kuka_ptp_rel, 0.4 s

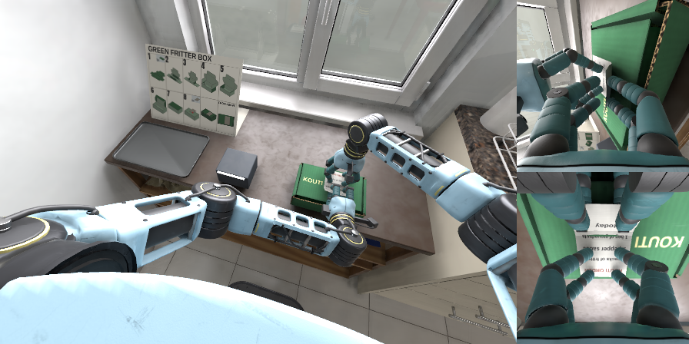R joints 67 21 -83 63 71 -79 -48, 554 -127 822, 1 0 -100, -1 100 0, 28, tips 19 -20 131, 19 23 132, -19 20 131, -19 -21 131. L joints 44 -9 -96 71 -17 -82 99, 484 -127 834, 88 0 -47, -47 -1 -88, 8, tips 19 13 131, 19 -11 130, -19 -11 131, -19 13 131. Torso joints 720. Base. Head 17 56. Camera 118 20 1408, 53 16 -83, 29 -96 0

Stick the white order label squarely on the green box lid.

R: GRIP(27.1)
R: SET_index({index_x 0.0, index_y -2.4, index_z -0.6})
L: PTP_REL {A1 0.00, A2 -0.04, A3 0.00, A4 -0.06, A5 0.01, A6 0.02, A7 -0.01}
L: GRIP(25.8)
L: SET_thumb({thumb_x 0.0, thumb_y 10.1, thumb_z 0.2})
L: SET_index({index_x 0.0, index_y -6.8, index_z -0.1})
L: SET_middle({middle_x 0.0, middle_y -8.2, middle_z 0.1})
L: SET_ring({ring_x 0.0, ring_y 10.2, ring_z -0.1})
